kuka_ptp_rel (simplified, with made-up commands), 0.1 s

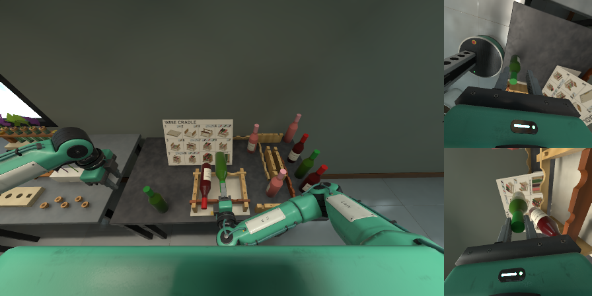R joints 44 20 -111 119 -43 -105 9, 417 -3 223, 98 8 -20, -20 -2 -98, 26. L joints 32 82 -40 130 79 -88 -39, 401 400 322, 0 0 -100, 99 10 0, 37. Torso joints 798. Base. Head 0 49. Camera 133 3 826, 65 0 -76, 0 -100 0

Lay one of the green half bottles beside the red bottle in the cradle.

R: PTP_REL {A1 -4.16, A2 -0.70, A3 1.31, A4 -4.93, A5 -6.21, A6 0.93, A7 1.14}
R: GRIP(0.5)
L: PTP_REL {A1 0.04, A2 -0.04, A3 0.01, A4 -0.03, A5 0.02, A6 -0.06, A7 -0.02}
